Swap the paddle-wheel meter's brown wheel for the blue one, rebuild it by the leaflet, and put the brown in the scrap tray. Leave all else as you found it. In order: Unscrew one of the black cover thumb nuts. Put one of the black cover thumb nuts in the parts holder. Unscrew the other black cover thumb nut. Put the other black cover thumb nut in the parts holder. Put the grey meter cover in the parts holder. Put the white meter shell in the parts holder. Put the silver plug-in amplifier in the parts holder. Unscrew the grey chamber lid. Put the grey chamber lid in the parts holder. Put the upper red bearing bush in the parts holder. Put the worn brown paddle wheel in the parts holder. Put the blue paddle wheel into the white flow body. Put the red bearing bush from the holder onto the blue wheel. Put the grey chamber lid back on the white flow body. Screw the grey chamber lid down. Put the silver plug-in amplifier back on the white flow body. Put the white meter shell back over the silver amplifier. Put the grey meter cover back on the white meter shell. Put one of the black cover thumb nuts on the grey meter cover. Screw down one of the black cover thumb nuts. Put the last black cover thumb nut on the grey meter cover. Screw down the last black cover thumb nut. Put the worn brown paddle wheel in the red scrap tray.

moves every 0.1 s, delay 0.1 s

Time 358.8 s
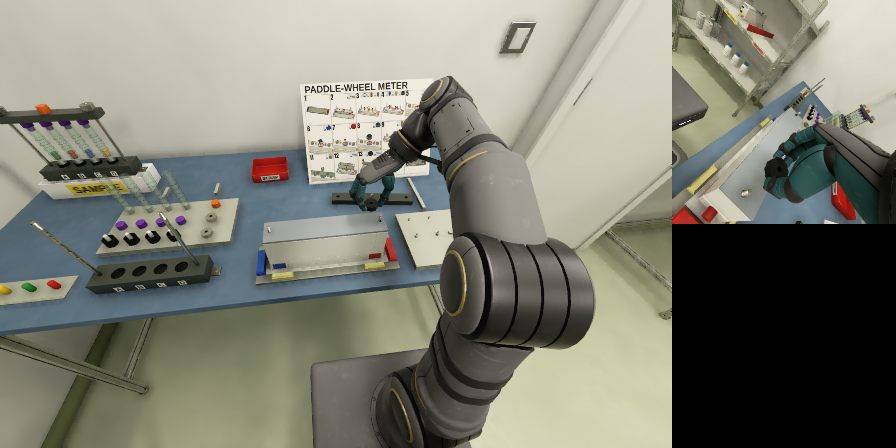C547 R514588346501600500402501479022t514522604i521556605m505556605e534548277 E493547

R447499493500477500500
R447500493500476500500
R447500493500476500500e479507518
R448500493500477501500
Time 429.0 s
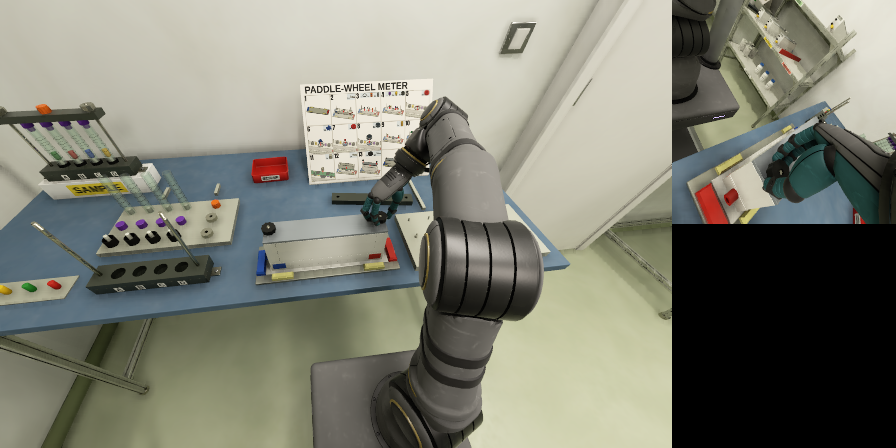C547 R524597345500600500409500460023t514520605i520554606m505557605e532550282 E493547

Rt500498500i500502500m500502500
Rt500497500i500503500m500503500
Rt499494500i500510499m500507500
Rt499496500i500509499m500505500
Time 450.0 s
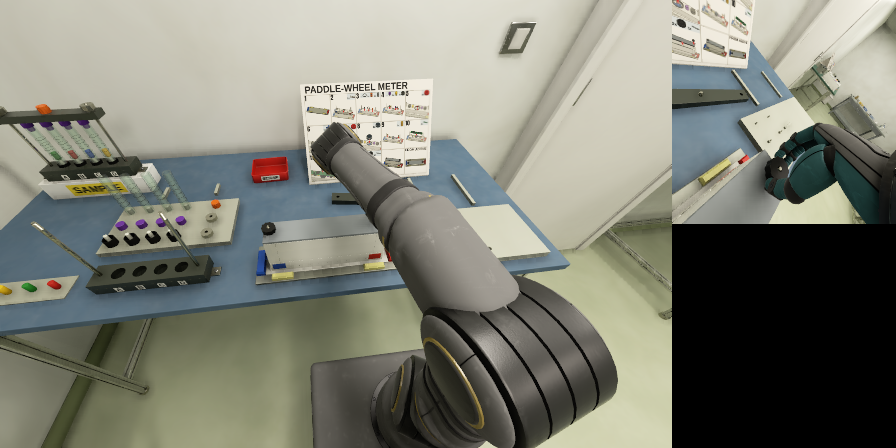C547 R524598346500600500599500512024t512521604i520558605m505557605e530547269 E493547

R500499501500516500500t500498500i500501500m500501500
R500499500499490500500t500498500i500502500m500501500
R500500500499462500500t500498500i500502500m500501499
R501500500499445500500t500496500i500505500m500504499
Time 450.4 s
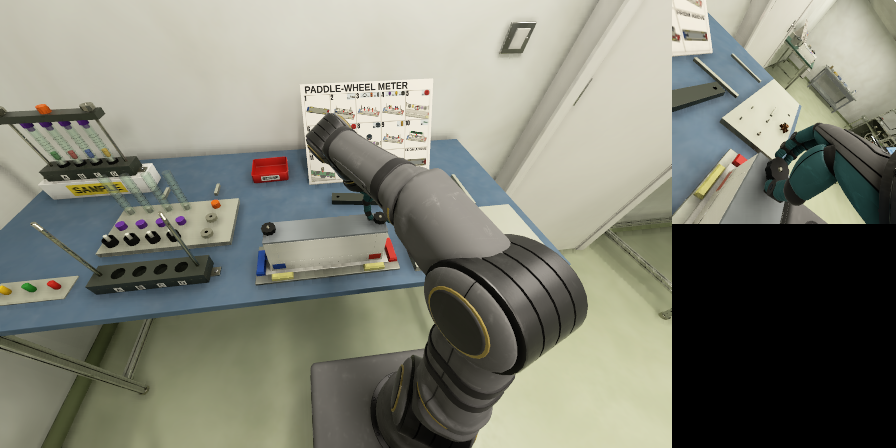C547 R524598346500600500599500511028t511519604i520560605m505560606e531547269 E493547

R501500500500434500500t501496500m500505499
R501499500500431500500i500502500m500504500
R501498500501430500500m500501500
R501498501501431501500
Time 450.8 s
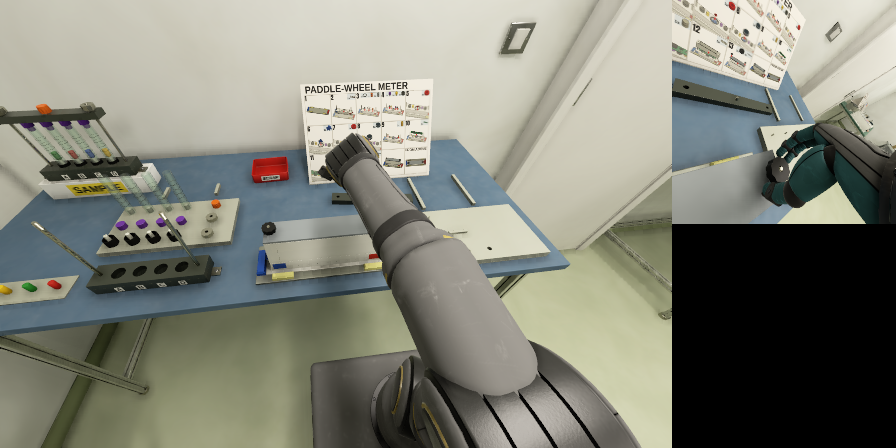C547 R524598346500600499562501578036t512515604i520563605m505564605e527550248 E493547

R501499501501431501500
R501500501500431501500
R502500501500430500500
R502500501500430500500
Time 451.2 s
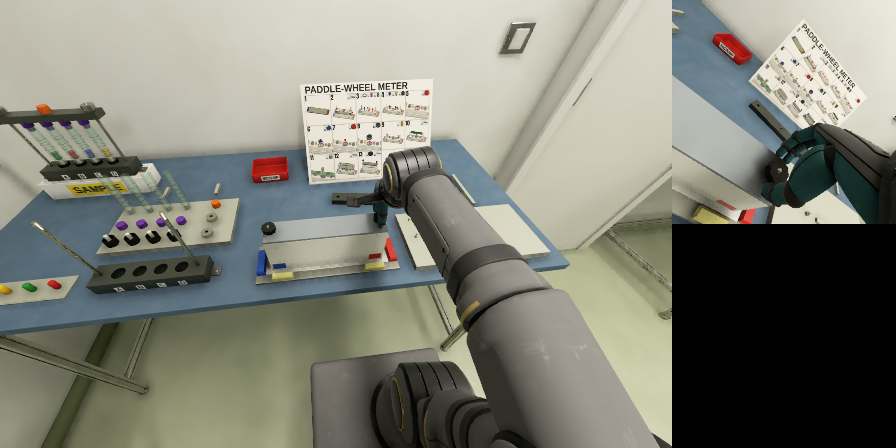C547 R524598346500600499486501599035t512515604i520563605m505564605e539551243 E493547

R501500502500430500500
R500501502500431501500
R500501502500431501500
R500500501500430501500
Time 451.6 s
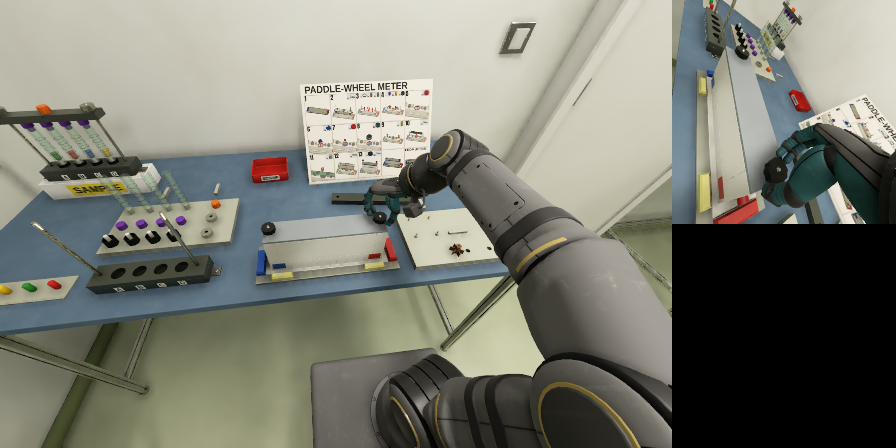C547 R524598346500600500413500549035t512515604i520563605m505564605e545548256 E493547

R500499501500430500500
R500499501500431500500t500503500i500498500m500498500
R499500501499441500500t500505500i500496500m500496500
R500501500499456500500m500496500
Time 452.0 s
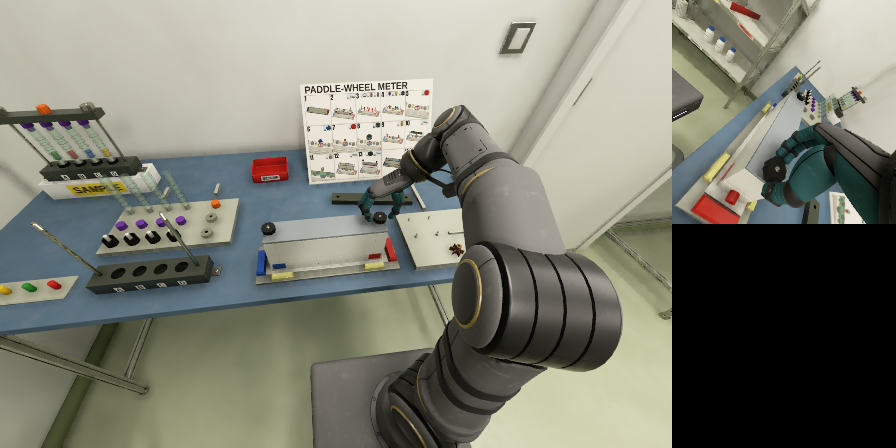C547 R524597346500600501402501482032t512517604i520562605m505562605e533548277 E493547

R500501500499484500500t500504500i500496500m500496500
R501501499499511500500t500499500i500496500m500496500
R500500500499538500500m500496500
R500500499499556500500t500498500i500501500m500496500
